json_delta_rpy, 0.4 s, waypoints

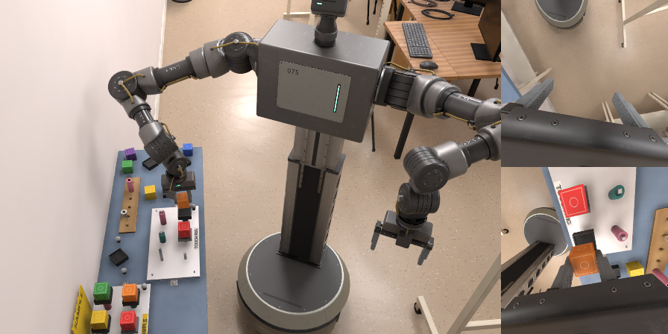R 337 -364 131, -9 3 -100, 47 -88 -7, 39. L 465 351 371, 0 0 -100, 0 100 0, 110. Base. Camera 1271 253 1359, -67 -26 -70, -38 93 2

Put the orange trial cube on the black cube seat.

{"right": {"position": {"x": 6.5, "y": 2.8, "z": -16.2}, "rotation": {"roll": 0.0, "pitch": 0.0, "yaw": -0.3}, "grip": 0.00}, "left": {"position": {"x": -0.8, "y": -0.1, "z": 0.4}}, "base": {"forward": -0.1, "left": 0.0, "turn_left": 0.0}}
